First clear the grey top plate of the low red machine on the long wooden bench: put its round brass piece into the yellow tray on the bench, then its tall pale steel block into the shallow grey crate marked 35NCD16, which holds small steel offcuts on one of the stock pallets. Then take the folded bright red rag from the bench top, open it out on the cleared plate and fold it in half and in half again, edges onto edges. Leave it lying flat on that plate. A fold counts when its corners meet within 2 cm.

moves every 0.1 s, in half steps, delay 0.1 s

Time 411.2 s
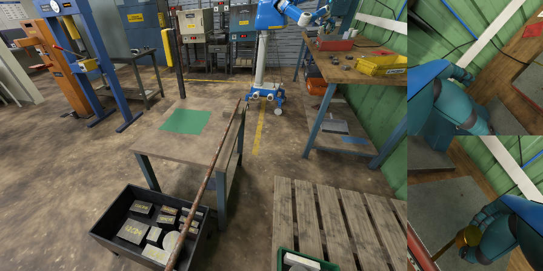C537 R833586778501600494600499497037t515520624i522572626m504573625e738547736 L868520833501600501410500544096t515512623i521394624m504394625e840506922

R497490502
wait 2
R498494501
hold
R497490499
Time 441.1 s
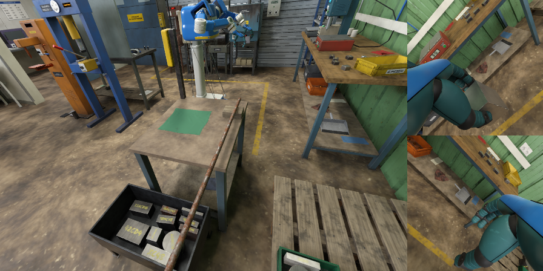C537 R579587706498600494596500471065t515506625i522587625m504587625e488534667 L620583806501600501407501537044t516481624i520422625m503422625e597540900

B428497504
B430496504
B432496504
B434497504
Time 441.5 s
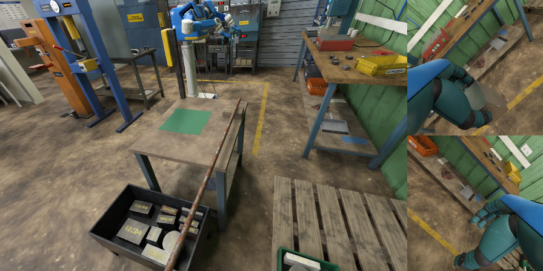C537 R551587717499600494596500472065t515506625i522587625m504587625e461534678 L591583818501600501407501536044t516481624i520422625m503422625e568540911

B438497504
B438497503
Lt501472492m501510497 B442497503
B445497503
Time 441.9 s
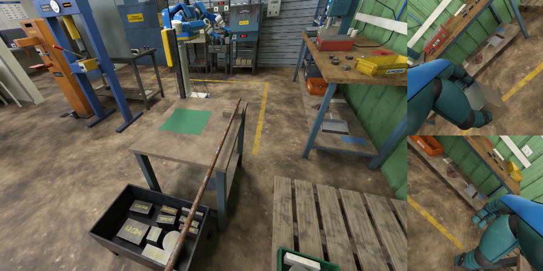C537 R527587727499600494596500473065t515506625i522587625m504587625e437534687 L566583828501600501406501535044t516481624i520422625m503422625e541540922

B448497503
B450498503
B455498503
B458498502
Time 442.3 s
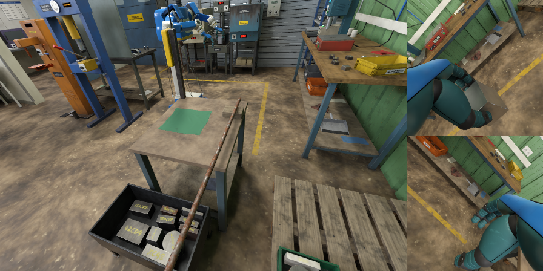C537 R507587735499600494597500474065t515506625i522587625m504587625e417534694 L545583837501600501406501534044t516481624i521422625m504422625e519540930

B461498502
B465498502
B469498502
B473499501
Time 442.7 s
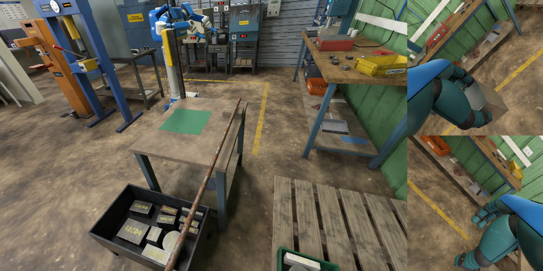C537 R492587741499600494597500475065t515506625i522587625m504587625e402534699 L529583843501600501406501534044t516481624i521422625m504422625e503540936

B476499501
B481499501
B485499501
B489500501
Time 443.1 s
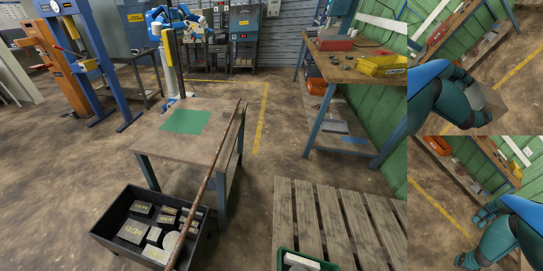C537 R482587745499600494597500475065t515506625i522587625m504587625e393534702 L519583846501600501406501533044t516481624i521422625m504422625e493540939

B493500501
hold
hold
hold
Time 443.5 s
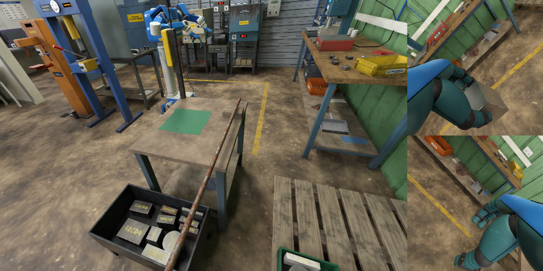C537 R479587746499600494597500475065t515506625i521587625m504587625e390534704 L516583848501600501406501533044t516481624i521422625m504422625e489540940

Lt500472492i500519496
hold
hold
B499498500
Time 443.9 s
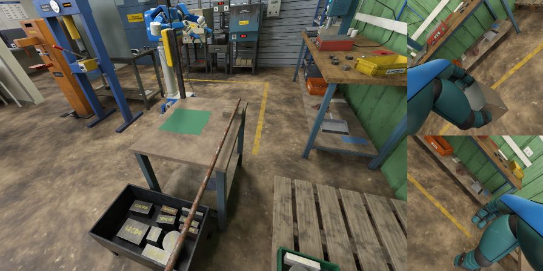C537 R480587746499600494597500475065t515506625i522587625m504587625e390534703 L516583848501600501406501533044t515481624i521422625m504421625e489540940

B495492500
B490483500
B484473501
B479465501
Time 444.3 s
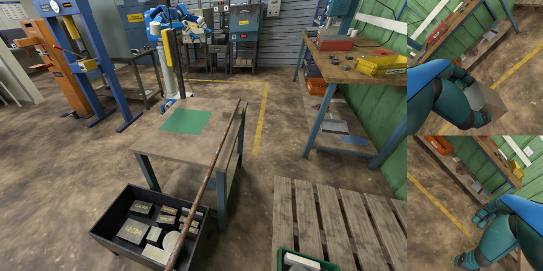C537 R478587745498600494597500475065t515506625i522587625m504587625e387533701 L515583847501600501406500533044t514481624i521422625m504421625e486540938

B475457501
B471451501
Lt503472492m500511497 B468446501
B466443501
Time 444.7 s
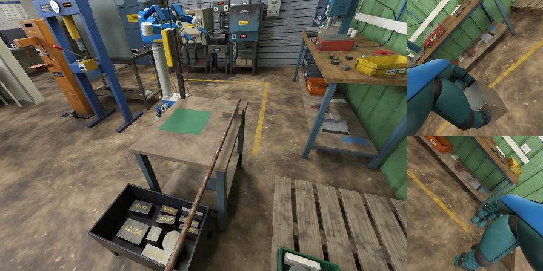C537 R461587732498600494597500475065t515506625i522587625m504587625e371533688 L498583833501600501406501533044t514481624i521422625m504421625e471540925

B465441501
B464440501
B465442501
B466443501
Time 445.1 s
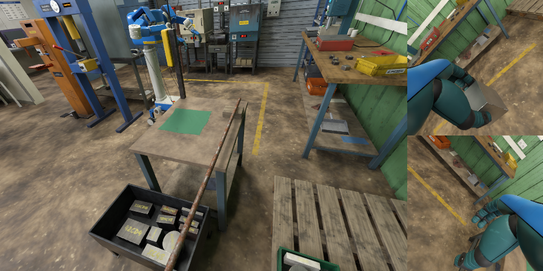C537 R439587714499600494597500476065t515506625i522587625m504587625e350533671 L475583816501600501405501532044t515481624i521422625m504421625e448540908

B469447500
B472452500
B476460501
B480467501
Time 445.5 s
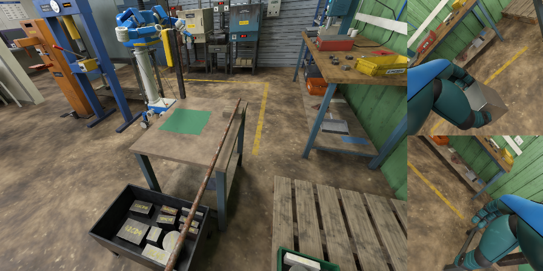C537 R418587697499600494597500476065t515506625i522587625m504587625e330534654 L454582799501600502405501532044t515481624i521422625m504421625e427540892

B485475500
B491484500
B496493500
B499497500
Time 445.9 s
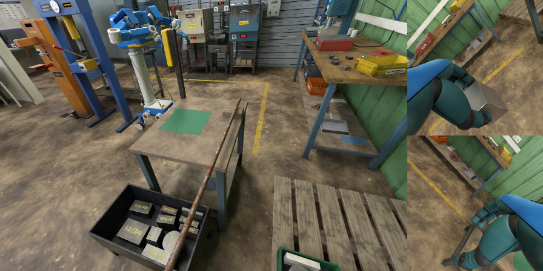C537 R408587689499600494597500476065t515506625i522587625m504587625e321534646 L444582791502600502405501532044t515481624i521422625m504421625e417539885

B500493500
B500487500
Lt503472492 B500481500
B500475500
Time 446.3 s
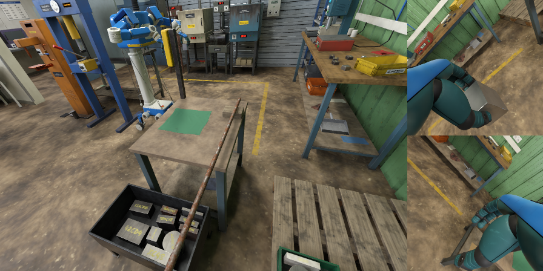C537 R409587688498600493597500476065t515506625i522587625m504587625e319534644 L445583790501600501405501532044t515481624i521422625m504421625e416539882

B499470500
B499465500
B499461500
B499456500
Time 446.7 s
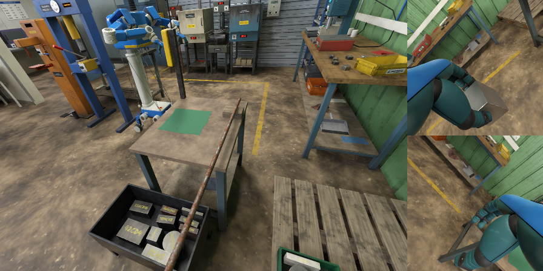C537 R403587676499600494597500476065t515506625i522587625m504587625e314533632 L439583777501600501405501532044t515481624i521422625m504421625e412540870

B499451500
B499447499
B499443499
B498439500
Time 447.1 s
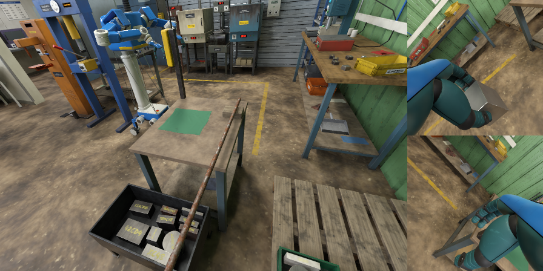C537 R396587657499600494597500476065t515506625i522587625m504587625e306533613 L432583759501600501405501532044t515481624i521422625m504421625e404540851

B498436500
B498433500
B499430500
B499428499
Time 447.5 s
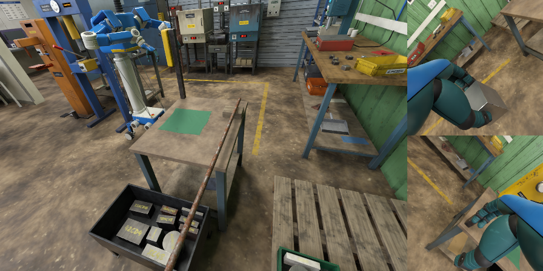C537 R386587632499600494597500476065t515506625i522587625m504587625e296533589 L422583734501600501405501532044t515481624i521422625m504421625e394540826

B498426499
B498425500
B498424500
B498424499
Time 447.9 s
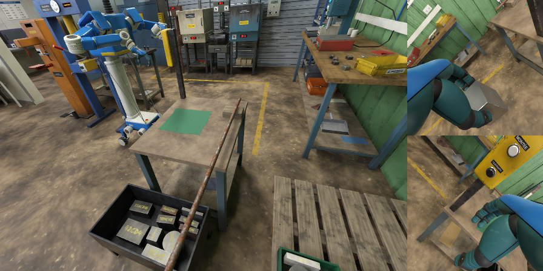C537 R374587603499600494597500476065t515506625i522587625m504587625e285533560 L410583705501600501405501532044t515481624i521422625m504421625e383540797

B498423499
B499424500
B499425500
B498426499
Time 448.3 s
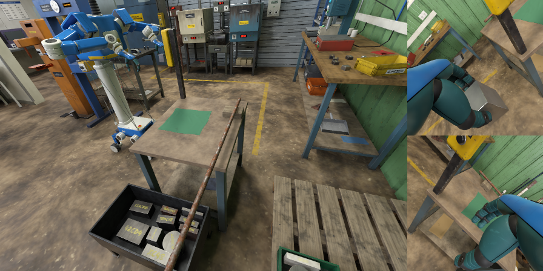C537 R362587573499600494597500476065t515506625i522587625m504587625e273534530 L398583674501600501405501533044t515481624i521422625m504421625e371540767

B498426499
B498428500
B498431500
B498433500
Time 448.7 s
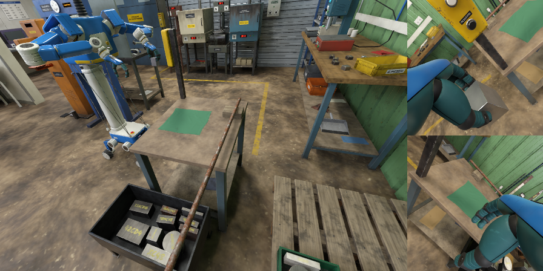C537 R350587544499600494597500475065t515506625i522587625m504587625e261534501 L387583645501600501405501533044t515481624i521422625m504421625e359540738

B499435499
B499439499
B499444500
B499447500
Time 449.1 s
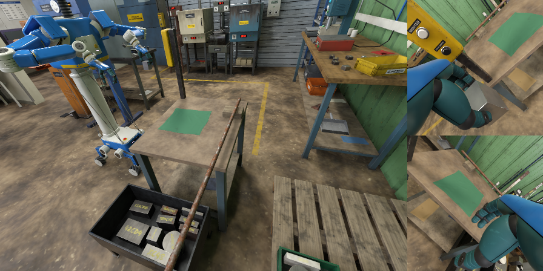C537 R339587518499600494597500475065t515506625i522587625m504587625e250534476 L376583619501600502406501533044t516481624i521422625m504421625e349540713

B499451500
B499457500
B499461500
B499466499
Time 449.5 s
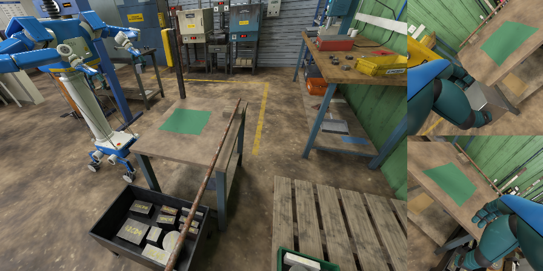C537 R332587498499600494597500475065t515506625i521587625m504587625e243534456 L368583600501600502406501533044t516481624i521422625m504421625e341540693

B499471500
B499476500
B500482500
B500488500
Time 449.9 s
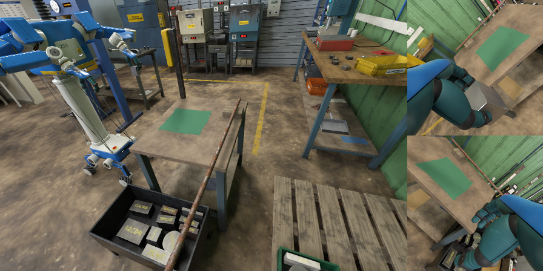C537 R327587486499600494597500475065t515506625i522587625m504587625e238534444 L363583588501600502406501533044t516481624i521422625m504421625e336539682

B500493500
B499496500
B498495500
B496489500
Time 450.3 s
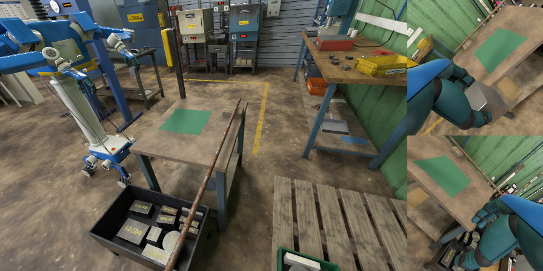C537 R325587483499600494597500475065t515506625i522587625m504587625e237534441 L362583585501600502406501533044t516481624i521422625m504421625e335539678

B494482500
B492476500
B489470500
B487464500
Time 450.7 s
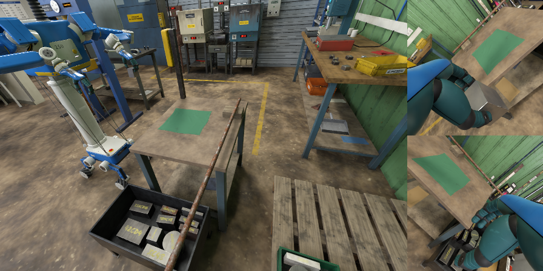C537 R322587480498600493597500475065t515506625i522587625m504587625e231533436 L358583581501600501406501533044t516481624i521422625m504421625e331540673

B485458500
B484454500
B482449501
B480444501
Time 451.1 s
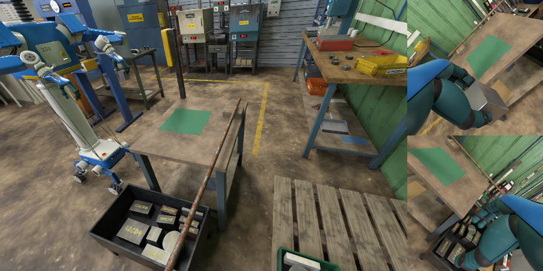C537 R309587465499600494597500475065t515506625i522587625m504587625e219533422 L346583566501600501406501533044t516481624i521422625m504421625e319540658

B479439500
B478436500
B477434500
B475432500
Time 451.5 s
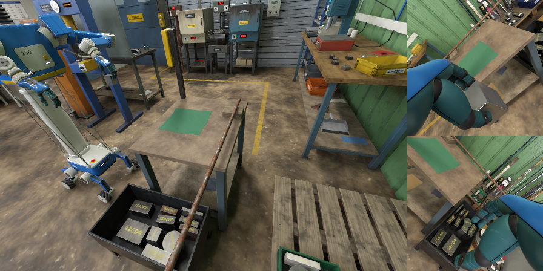C537 R293587445499600494597500475065t515506625i522587625m504587625e203533402 L329583547501600501406501533044t516481624i521422625m504421625e302540639

B475430500
B475430501
B475429501
B475429500
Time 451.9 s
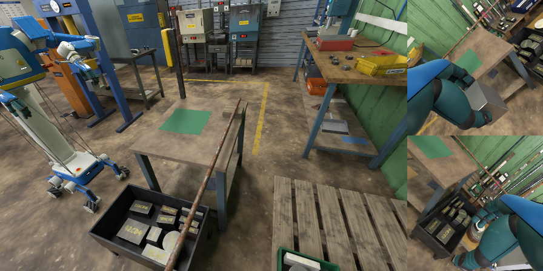C537 R272587421499600494597500475065t515506625i522587625m504587625e183533378 L309583523501600501405501533044t516481624i521422625m504421625e282540615

B475429500
B476431500
B477433500
B477435500
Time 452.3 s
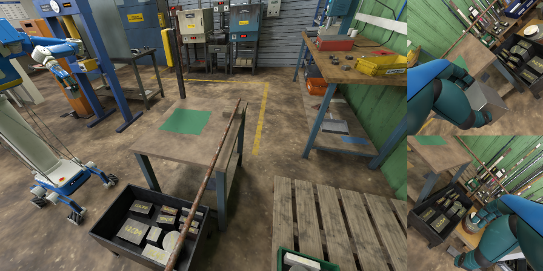C537 R252587397499600494597500476065t515506625i522587625m504587625e163534354 L289583499501600501405501533044t516481624i521422625m504421625e261540591

B478438501
B480443501
B481446500
B483452500
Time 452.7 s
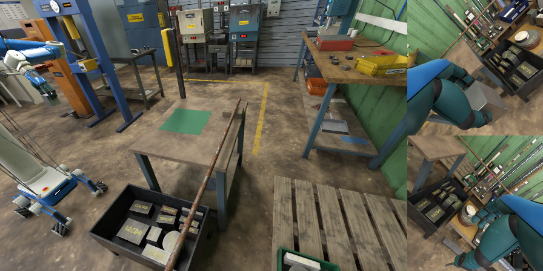C537 R234587375499600494597500476065t515506625i522587625m504587625e146534333 L271583477501600502405501532044t516481624i521422625m504421625e243540570

B485457500
B486461500
B488467500
B490473500
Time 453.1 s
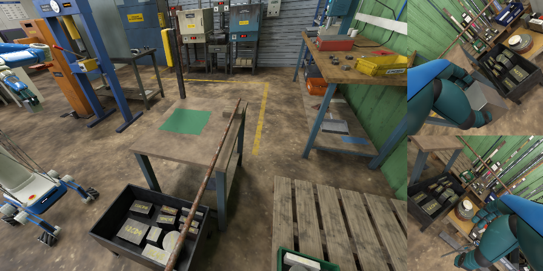C537 R221587360499600494597500476065t515506625i522587625m504587625e133534317 L258583461501600502405501532044t516481624i521422625m504421625e230539555

B493479500
B495485500
B497492500
B499497500
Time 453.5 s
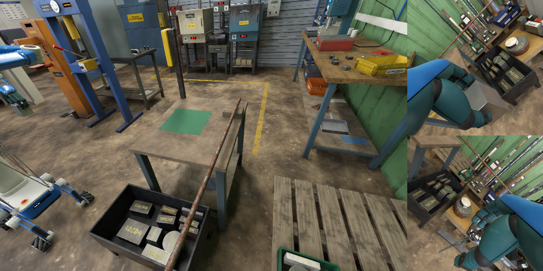C537 R215587352499600494597500476065t515506625i522587625m504587625e127534310 L251583454501600502405501532044t516481624i521422625m504421625e224539547

B500496500
B500491500
B500485500
B501480500
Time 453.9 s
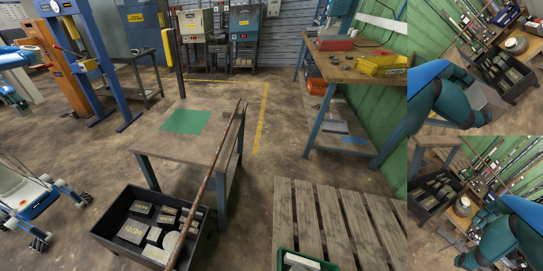C537 R215587352499600494597500476065t515506625i522587625m504587625e125534308 L251583453501600501405501532044t516481624i521422625m504421625e223539545

B501475500
B501469500
B501464500
B501460500
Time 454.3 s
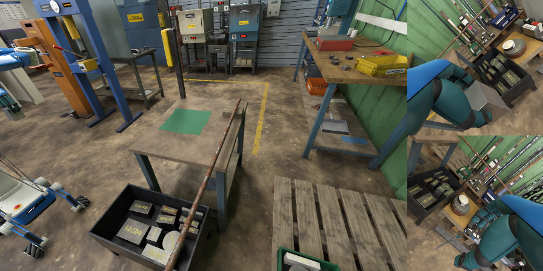C537 R211587341499600494597500476065t515506625i522587625m504587625e121533298 L247583443501600501405501533044t516481624i521422625m504421625e220540535

B501457500
B501452500
B501448500
B501444500
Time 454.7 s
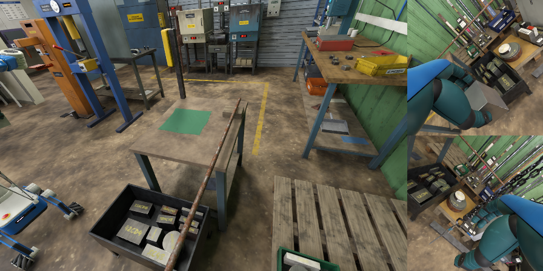C537 R205587324499600494597500476065t515506625i522587625m504587625e115533280 L241583426501600501405501533044t516481624i521422625m504421625e214540518

B501439500
B501436500
B502433500
B502431500
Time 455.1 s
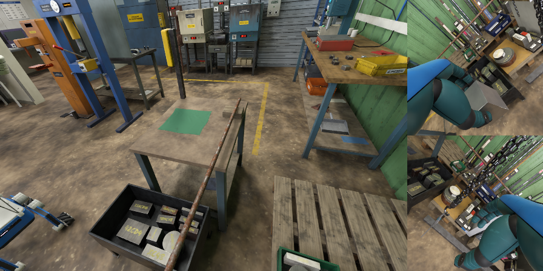C537 R197587301499600494597500476065t515506625i522587625m504587625e107533257 L233583402501600501405501532044t516481624i521422625m504421625e206540494

B501429500
B501426500
B502425500
B502424500
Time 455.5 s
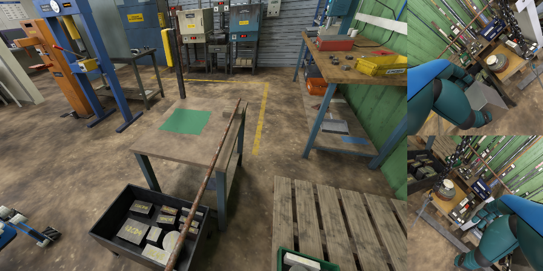C537 R187587272499600494597500476065t515506625i522587625m504587625e097533229 L223583374501600501405501532044t516481624i521422625m504421625e195540466

B502424500
B501424500
B501423500
B502422500
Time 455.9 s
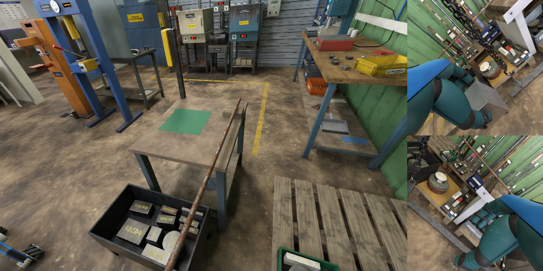C537 R176587241499600494597500476065t515506625i522587625m504587625e087534199 L212583343501600501405501533044t516481624i521422625m504421625e185540436

B502423500
B501425500
B501426500
B502428500
